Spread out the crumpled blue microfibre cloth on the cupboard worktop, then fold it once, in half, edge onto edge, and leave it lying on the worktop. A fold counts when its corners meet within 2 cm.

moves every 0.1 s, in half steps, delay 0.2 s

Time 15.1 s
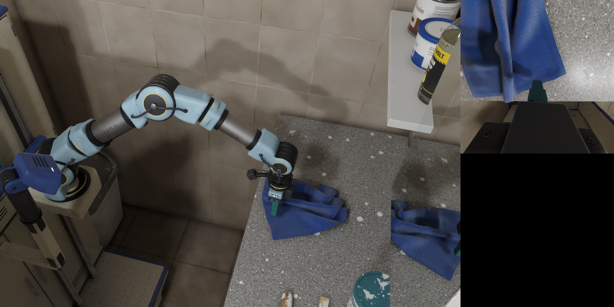C548 R538775439500600500470500405000e457682460

R516490478500482500500
R513492483499488498500
R507494492
R500498497500498500500
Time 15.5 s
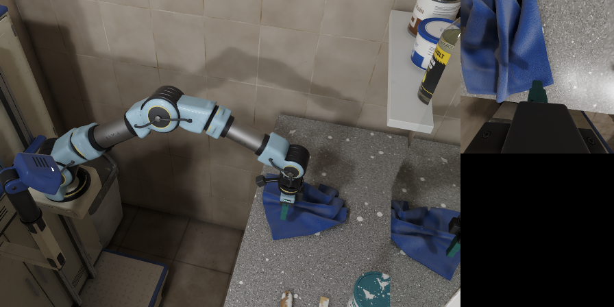C548 R543772433500600500484500401000e459686456

hold
hold
R490514493
R481530484
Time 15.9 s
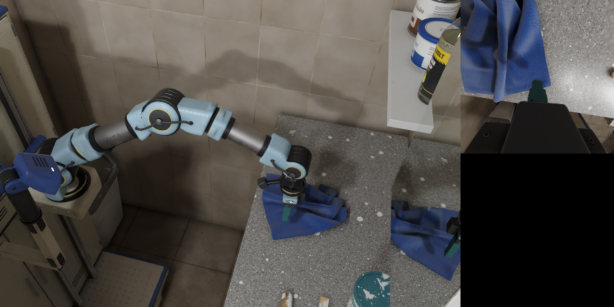C548 R544772432500600500485500401000e459686456

R476540478
R475542479
R481536484
R487526489
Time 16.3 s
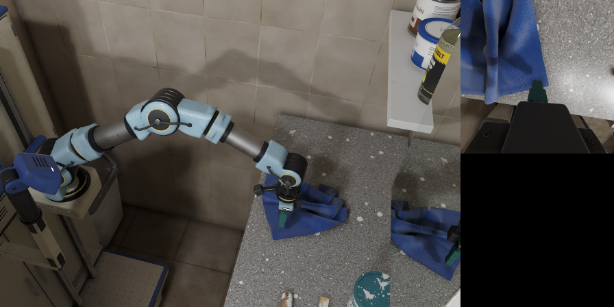C548 R540779429500600500485500401000e459686454

R491520494
R492514496500502500500
R483508490500508500500
R471502481500512500500
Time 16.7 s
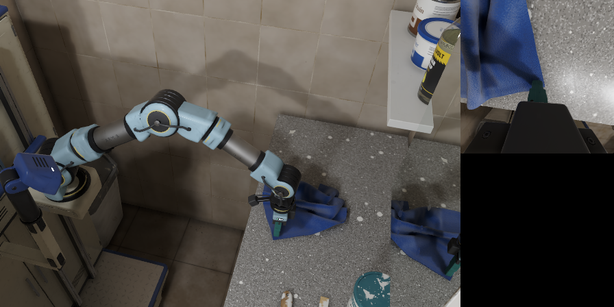C548 R537785427500600500485500401000e459686454

R461500474500518500500
R453500470500522500500
R453500470500522500500
R454500472500520500500
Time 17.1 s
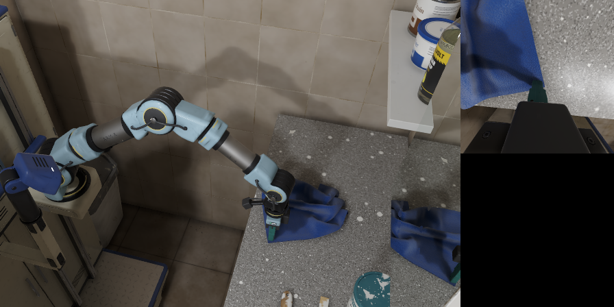C548 R531785422500600500474500403000e456681453

R459500475500518500500
R465500476501516502500
R471494481498512501500
R477488485498510501500
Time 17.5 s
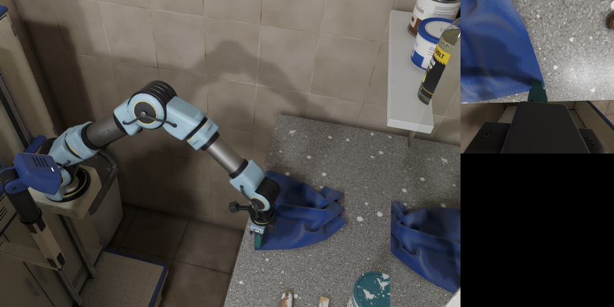C548 R522785416501600500460500408000e452676451

R485478493
R495466496
R502454503
R510444510500498500500
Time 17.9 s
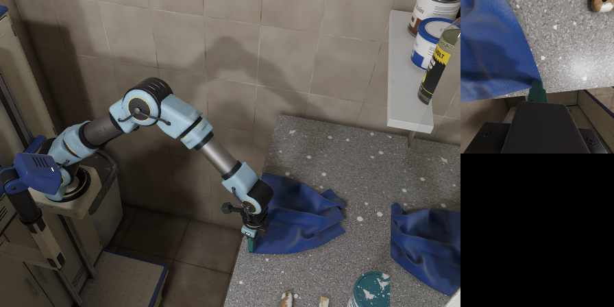C548 R518782414500600500455500411000e449673451

R524436522500494497500
R538440534501488494500
R554462550500478490500
R567484560501470487500
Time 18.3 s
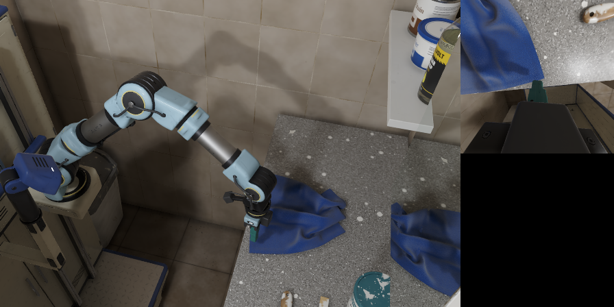C548 R522770417501600500458501409000e447670454

R573494565501466487500
R573498565499468486500
R573498568501468484500
R571498567501466484500
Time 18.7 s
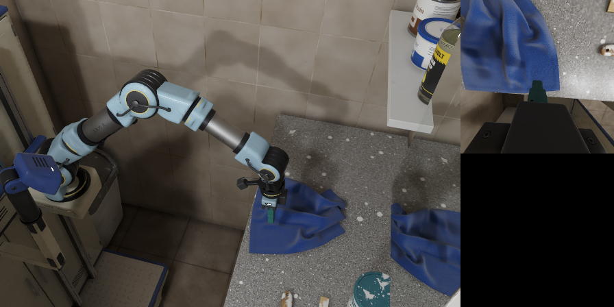C548 R537766431510599501480503402000e450674456

R571498567501466484500
R573498568501466484500
R573496568501468484500
R571498567501468484500
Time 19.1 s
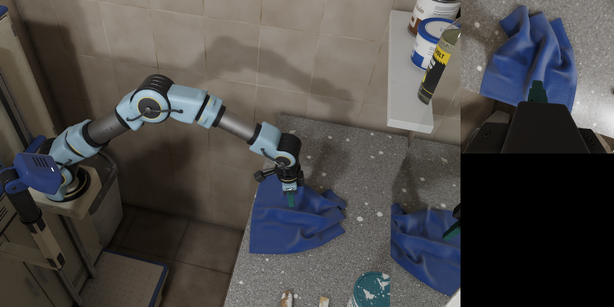C548 R553766446520598506506505400000e455680458

R569498566501468484500
R564496560501470484500
R556496553501474487500
R548498544500478490500
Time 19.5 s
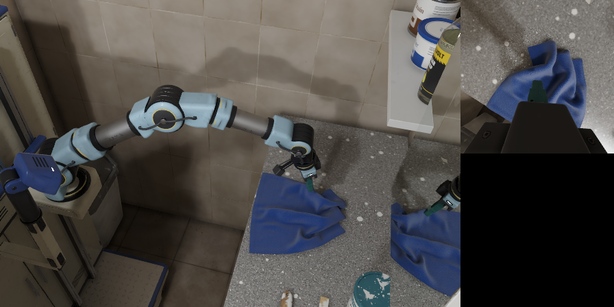C548 R568766461528595512530503405000e462691460

R535498534501482492500
R524498522501488494500
R513496511
R504498505500498497500
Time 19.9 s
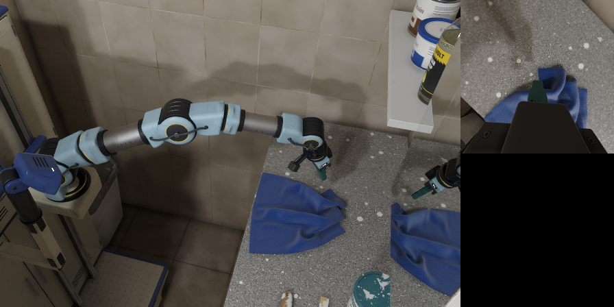C548 R578766470532593517546500411000e467702460

hold
R497498500
hold
hold
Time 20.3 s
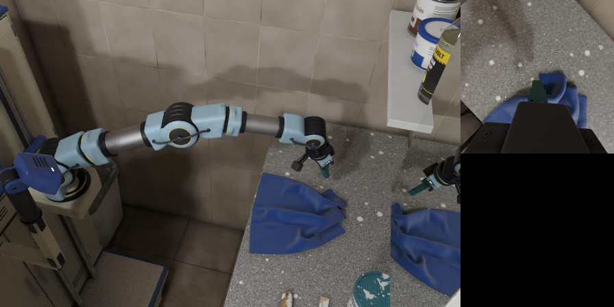C548 R579766471533593517546500411000e467703461

R506516495502500499500
R514534492502500496500
R519550489504500492500
R522554489504500492500
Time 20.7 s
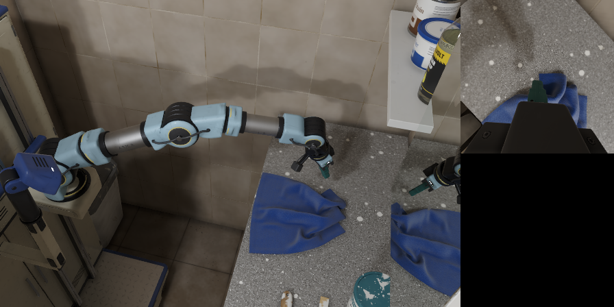C548 R580768470534592518546500411000e468705460

R519550489504500492500
R514542492502500493500
R508528494
R504522499502500499500
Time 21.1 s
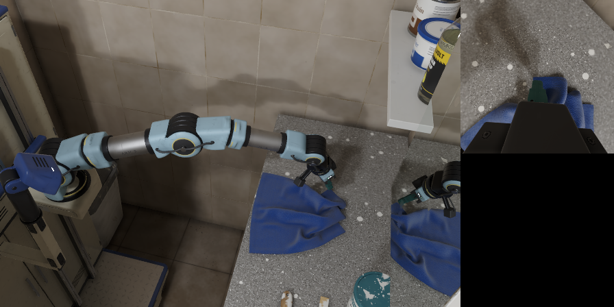C548 R584780468539590521546500411000e470711457

R504512502502502496500
R506506508501506494500
R512502513501510492500
R519500516503514490500
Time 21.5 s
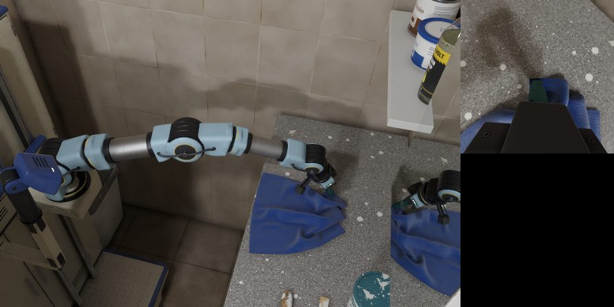C548 R586784468541589521545500411000e471712457

R522500516505516489500
R523500515503516488500
R525500511504516485500
R529500509504516485500
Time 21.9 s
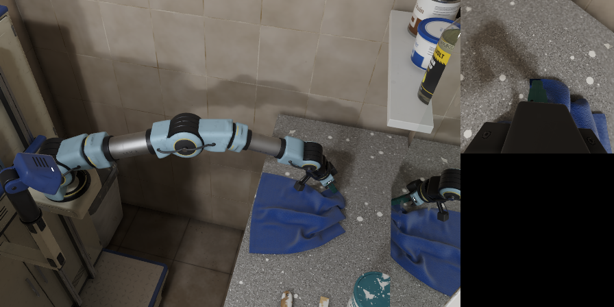C548 R590784471550585518536499407000e470711461

R528500504503518488500
R528500501503518488500
R526500498503514488500
R522500496502512489500
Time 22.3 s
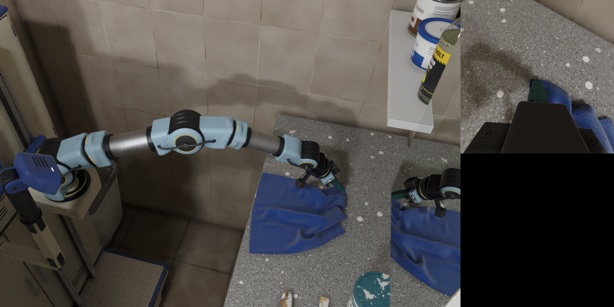C548 R596784473560579513523499403000e471713464

R521500495503512490500
R521500495503512490500
R520496493501510492500
R517488493501508494500
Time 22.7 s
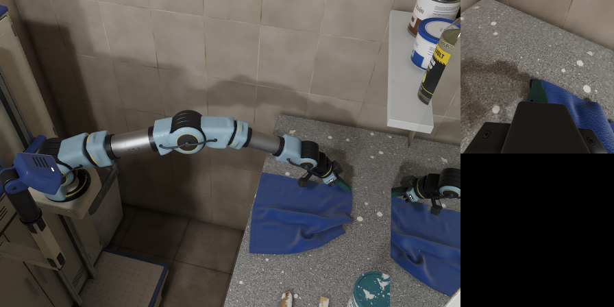C548 R602784472567573509514500401000e471716466

R511478492
R505466494
R497454490
R490446483
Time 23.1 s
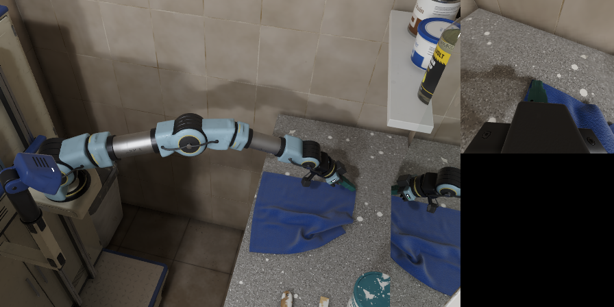C548 R605781471570571507510500400000e472718466

R478448459501506504500
R468460437501512512500
R460476415500516517500e491468484
R456490403500520520500
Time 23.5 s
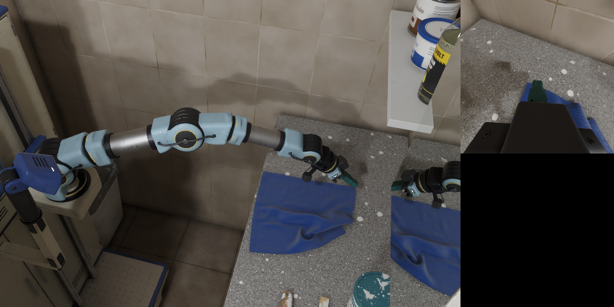C548 R602771464569573505506500400000e469708464

R456498403501520522500
R460498408501518519500
R464500420500516517500
R470498435501514514500
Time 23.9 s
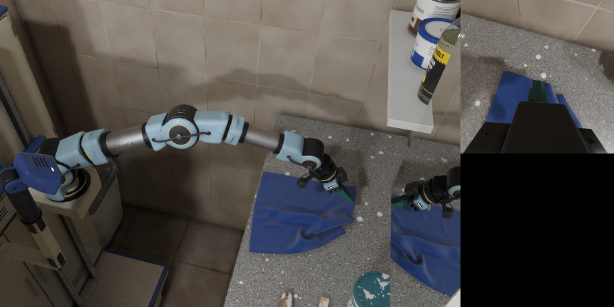C548 R593769444557582496492501400000e468704458

R477498452500510510500
R483498463500508507500
R491498484
R495498494
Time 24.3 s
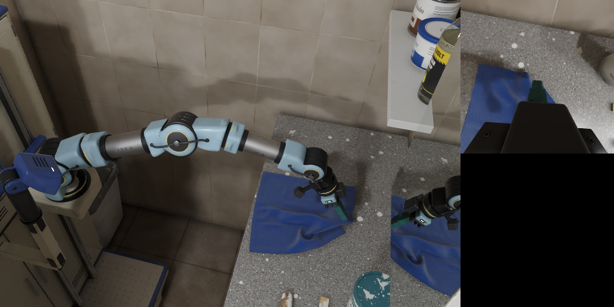C548 R587769431549587492483500401000e469705453

R497498500
hold
R498502501
R496520498500500503500
